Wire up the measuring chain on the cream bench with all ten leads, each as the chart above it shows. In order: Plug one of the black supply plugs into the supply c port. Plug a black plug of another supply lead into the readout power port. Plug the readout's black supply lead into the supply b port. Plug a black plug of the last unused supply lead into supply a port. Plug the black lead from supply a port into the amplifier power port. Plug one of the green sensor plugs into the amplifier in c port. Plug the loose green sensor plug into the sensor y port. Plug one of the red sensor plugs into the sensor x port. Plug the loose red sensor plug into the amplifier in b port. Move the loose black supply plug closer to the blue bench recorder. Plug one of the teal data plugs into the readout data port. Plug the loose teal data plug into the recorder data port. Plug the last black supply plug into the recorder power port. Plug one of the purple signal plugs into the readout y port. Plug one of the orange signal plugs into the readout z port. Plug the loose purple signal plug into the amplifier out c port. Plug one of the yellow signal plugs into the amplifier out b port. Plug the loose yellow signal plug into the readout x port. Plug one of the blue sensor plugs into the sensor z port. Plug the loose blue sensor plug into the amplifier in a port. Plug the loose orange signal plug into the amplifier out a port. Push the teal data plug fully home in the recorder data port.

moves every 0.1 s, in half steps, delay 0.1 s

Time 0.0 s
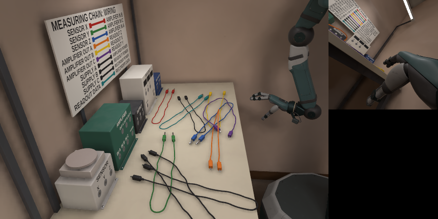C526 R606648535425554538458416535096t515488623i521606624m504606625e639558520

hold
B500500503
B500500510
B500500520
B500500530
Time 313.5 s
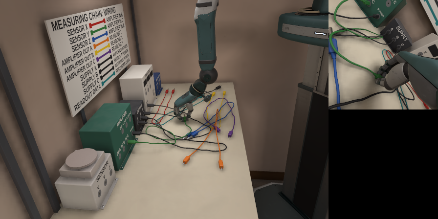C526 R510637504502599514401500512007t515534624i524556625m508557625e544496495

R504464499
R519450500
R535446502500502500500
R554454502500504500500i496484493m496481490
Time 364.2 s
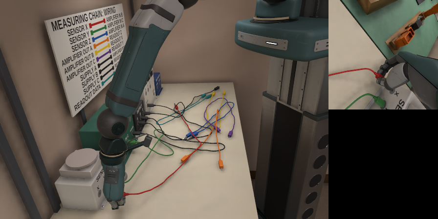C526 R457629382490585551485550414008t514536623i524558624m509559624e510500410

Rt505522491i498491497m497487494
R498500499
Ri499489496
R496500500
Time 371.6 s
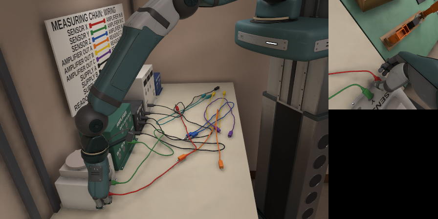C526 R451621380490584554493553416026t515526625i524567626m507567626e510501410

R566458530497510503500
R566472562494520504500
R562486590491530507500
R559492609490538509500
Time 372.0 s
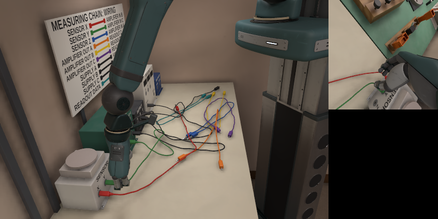C526 R465615393493586551478548415026t515526625i524567626m507567626e511480414

R556496616488542508500
R553498619488546508500
R547498621488548508500
R541498625488550508500
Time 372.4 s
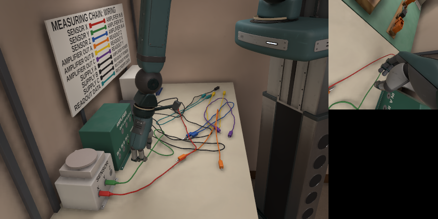C526 R477614417503590543447538424026t515526625i524567626m507567626e509470427

R537498626489550511500
R534498623489552511500
R534498623489554511500
R535498621490554513500
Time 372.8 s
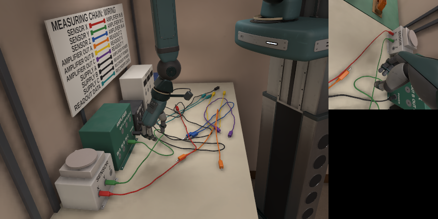C526 R486614443510594532418526449026t515526625i524567626m507567626e506468445

R534498618490552513500
R535498614491554512500
R538498613493554512500
R540500612492554514500
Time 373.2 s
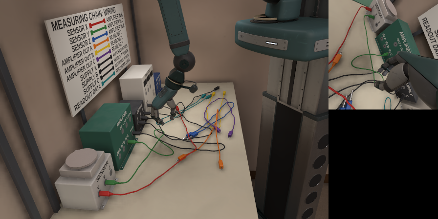C526 R494613466511597520402514485026t515526625i524567626m507567626e505470465

R542500608494554515500
R541500604495550513500
R537500598497548514500
R533500581498540512500
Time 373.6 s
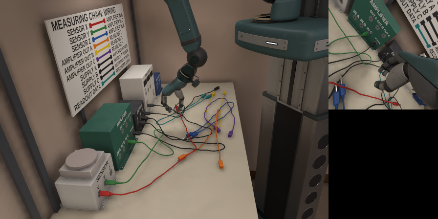C526 R502613487506599511403504523026t515526625i524567626m507567626e509473486

R526500561499530508500
R514500536500516504500
R505502515
hold
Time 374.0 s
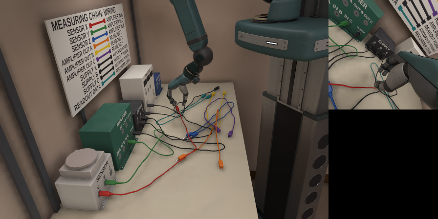C526 R505613495503600509407500537026t515526625i524567626m507567626e513475494

hold
R500500500500500500500
R500500500
R502506494500498500500t500501500m500499500
R506516485500496500500
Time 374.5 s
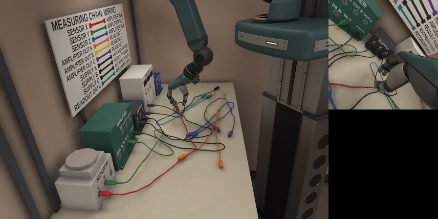C526 R505613495504599510407500537026t515526625i524567626m507567626e512475494

R509526476503492499500
R511534466503488499500
R513540460503486499500
R514542458503484499500
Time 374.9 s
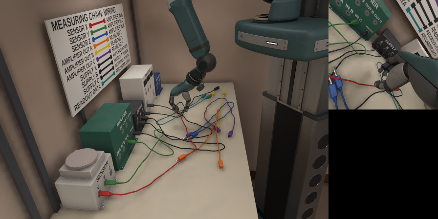C526 R508621488503599511404500529025t515527625i524567626m507566626e508485491

R512538464503486499500
R510530469502488501500
R508520479
R504508491500498500500
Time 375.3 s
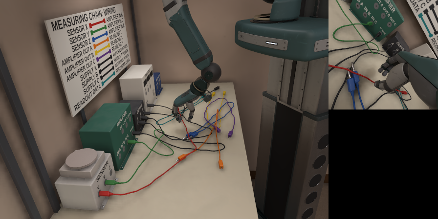C526 R510627482503599513402500521025t515527625i524567626m507566626e504493487

hold
hold
R498514499500498500500t500501500i500498500
R496530499
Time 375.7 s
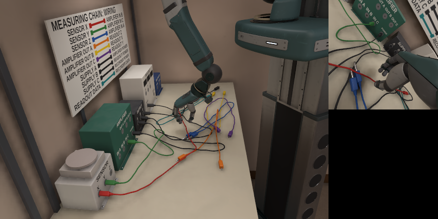C526 R510629482503599514402500520024t515527625i524566626m507566626e504496486

R496536499
R497534501
R500528500
R500522500
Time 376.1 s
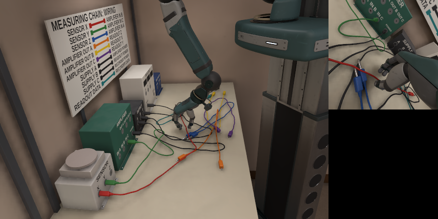C526 R510636482503599514402500520023t515528625i523565626m507566626e503503486

R500512500
hold
hold
Rt500506500i500494500m500494500
hold
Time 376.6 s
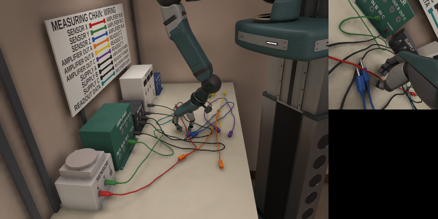C526 R509637482502599514402499520022t515528625i523565626m507566626e503504486

Rt500506499i500493499m500494499
Rt500506499i500492499m500494499
Rt500505500m500494500
Ri500495500
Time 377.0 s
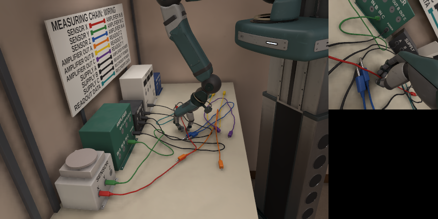C526 R509637481502599514402499520006t515536624i524556626m507557625e503504486

Rt500503500i500495500m500495500
Rt500505500i500495500m500494500
Ri500494499m500494500
Rt500507499i500494498m500493499
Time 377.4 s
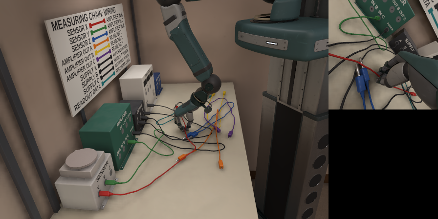C526 R509637482502599514402500520000t515537625i524552626m507552627e503504486

Rt500512497i498493498m499494497
Rt502526489i496488495m498487492
Rt504538480i493482491m497481488
Rt505540478i493482491m498480487
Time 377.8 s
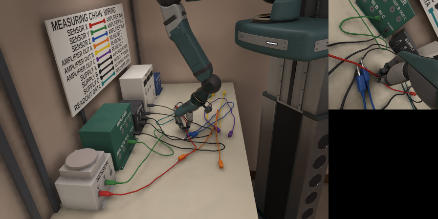C526 R510637481503599514402500520000t515541625i524546624m505549626e503504486

Ri493483491
hold
hold
Rt505533483i494485493m498485491
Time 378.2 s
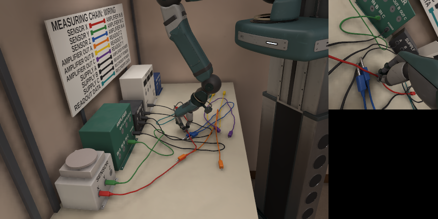C526 R510637482503599514402500520000t514542624i524548625m506548625e503504486

R500498500t504529486i495486494m498486492
R500490500t503522490i496490495m499490494
R499482497500498500500t503519492i497491496m499492495
R498478489500494500500
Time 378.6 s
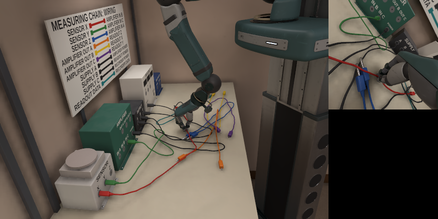C526 R510637481503599514402500520000t514542624i523548625m506548625e503503486

R495476479500492500500
R493480463500486500500t502519493
R491486451500482500500m497491496
R489492444500480500500
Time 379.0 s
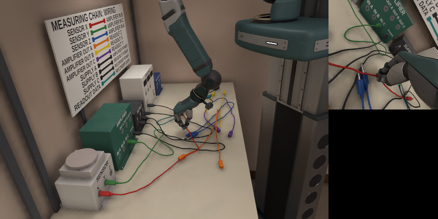C526 R509632477502599514401500513000t515542624i524548625m508549625e502499481

R489496440500478500500
R490496438500478500500
R490496438500478500500
R488498437500478500500
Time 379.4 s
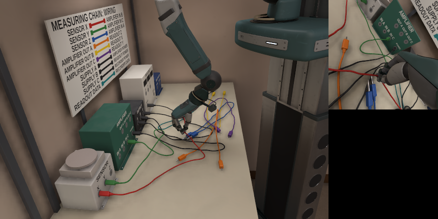C526 R506630463499599514400500495000t515542625i524548625m506549626e498497464

R488498437500478500500
R490496438500478500500
R492496439500478500500
R492498439498480499500
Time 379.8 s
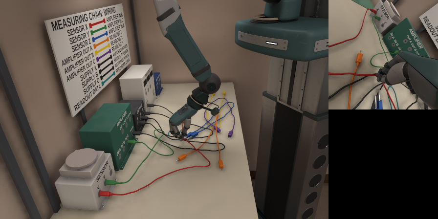C526 R504630450497599514403500478000t515542625i524548625m506549626e498496450

R492498443498482499500
R493498452500484500500
R494498466500488500500
R496498481
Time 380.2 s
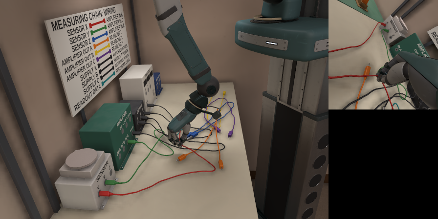C526 R502629439495599514406500465000t515542625i524549625m506549626e499494440

R500500494m499490495
hold
R501500498
hold
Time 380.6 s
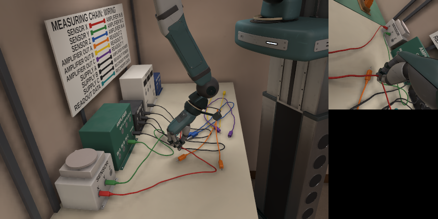C526 R502629438495599513407500464000t515543624i524550625m508549626e499494439

hold
Rt502517493i497490496m497491495
Rt501508496i499498499m498498497
Rt501491499i501511501m499514501
Rt500481500i500519500m500519500
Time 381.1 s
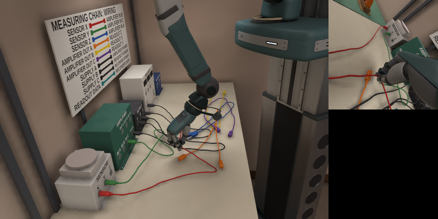C526 R502629437495599513407500464000t515543624i525550626m507550625e499494439

Rt500478501i499519500m500517500
Rm499510499
Rt500495500
hold
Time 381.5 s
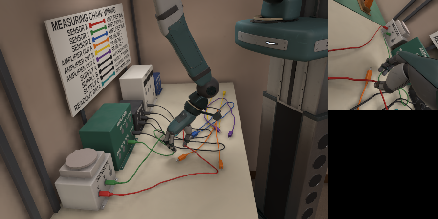C526 R502629437495599513407500464032t515522624i524570626m507570625e499494439

R500496500t500501500
R500482500
R499468502
R500454504500502500500
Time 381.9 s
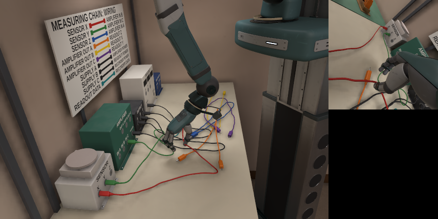C526 R502627438495599513407500464033t515523624i524571626m506571625e500490439

R498446512500504500500
R492448531500510500500
R487454551500518500500
R481464576500526500500
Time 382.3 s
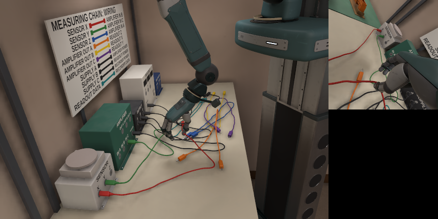C526 R500616442496599513405500469033t515523624i524571626m506571625e502478446

R479474593500532500500
R477480598500532500500
R478482596500530500500
R482486581500524500500
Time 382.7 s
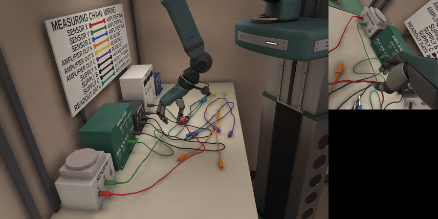C526 R496610461499599513400500492033t515523624i524571626m506571625e504471464

R487490561502518501500
R494494536
hold
hold
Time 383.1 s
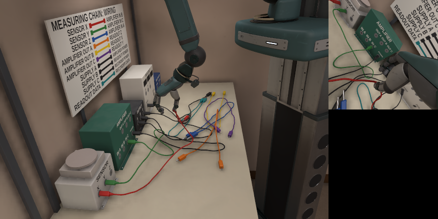C526 R494608472500599514400500503033t515523624i524571626m506571625e507469471

hold
Rt500504500i500494499m500496500
hold
Rt500504500i500495500m500496500
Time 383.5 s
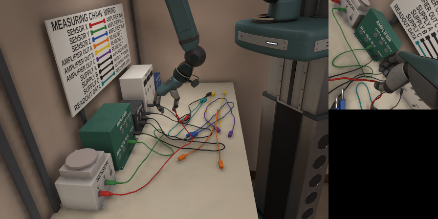C526 R494608472500599514400500503026t515526624i524566625m506568625e507469471

Rt500504500i500496500m500496500
Ri500496500m500496500
Rt500503500i500495500m500496500
Rt500503500i500496500m500496500
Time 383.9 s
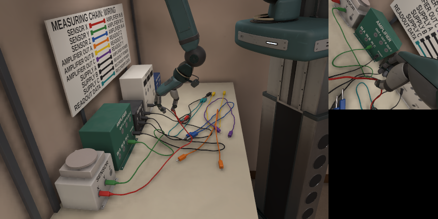C526 R494608472500599514400500503017t515530624i524561625m506563625e507469471

Rt500504500i500496500m500496500
Ri500495500m500495500
Rt499504500m500495500
Rt499504500i500495500m500495500
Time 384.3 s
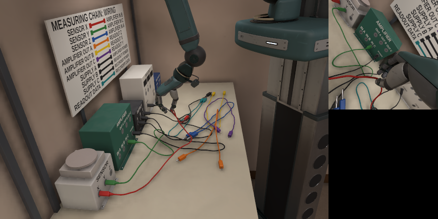C526 R494608472500599514400500503007t516534624i524556625m506557625e507469471

Rt500504500i500495500m500495500
Rt500504500i500495500m500495500
Rt500504500i500495499m500495500
Rt500504500i499495499m500495500
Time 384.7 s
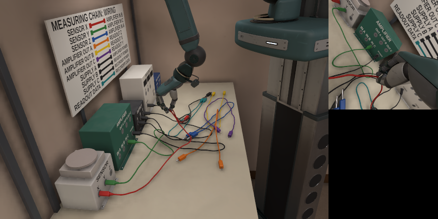C526 R494608472500599514400500503000t515539624i524550625m506551625e506469471

Rt500504500m500495500
Rt500505500
Rt500507499
Rt500507499
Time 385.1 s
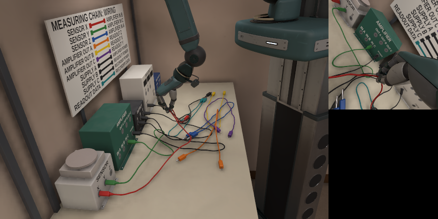C526 R494608472500599514400500503000t515540626i524549625m506548626e506469471

Rt501515494i498493497m499492495
Rt503529486i495486494m498486491
Rt505540477i493481490m497480487
Rt505539478
Ri492482491
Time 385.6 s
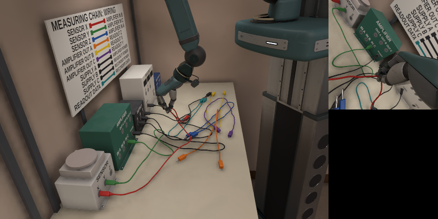C526 R494608472500599514400500503000t514543624i525549625m506547625e507469471

Rm497482488
hold
Ri493481490
hold
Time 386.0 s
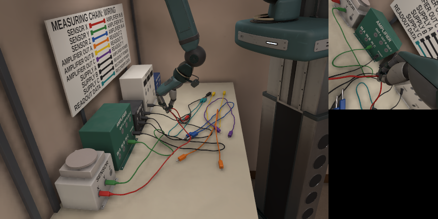C526 R494608472500599514400500503000t514543624i525549625m506547625e507469471

hold
Rt506537479
hold
hold
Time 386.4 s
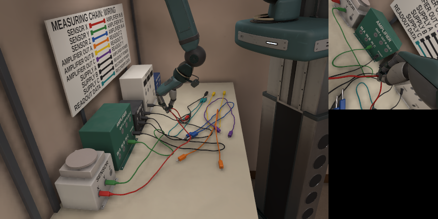C526 R494608472500599514400500503000t514543624i524549625m506547625e507469471

hold
R499490508498504499500
R500480517498506499500
R499470525500508500500
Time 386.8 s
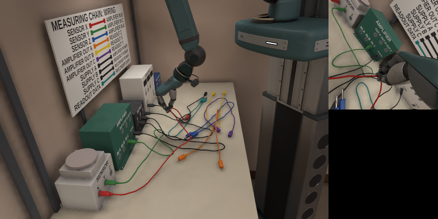C526 R493607473501599514400500505000t514543624i524549625m506547625e508466472

R498462532500508500500
R499458536500510500500
R498456538500510500500
R497454535500510500500
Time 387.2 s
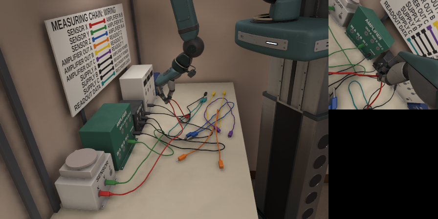C526 R493598480501599514401500512000t514543624i524549625m506547625e515456476

R497452529500508500500
R497448520
R492444514501502498500
R491444512
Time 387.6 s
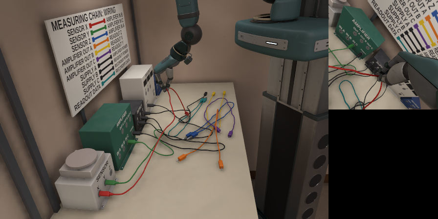C526 R492587485502599514401500516000t514543624i524549625m506547625e524445476

R492444510500502500500
R493442508
R491442507
R492444505
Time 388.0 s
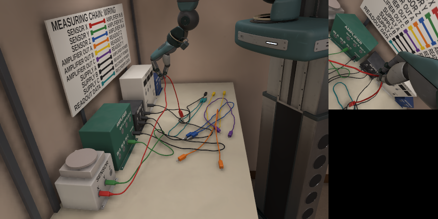C526 R490575487502599514402500517000t514543624i524549625m506547625e536434472

R492450505
R493458506
R494468504
R497482503
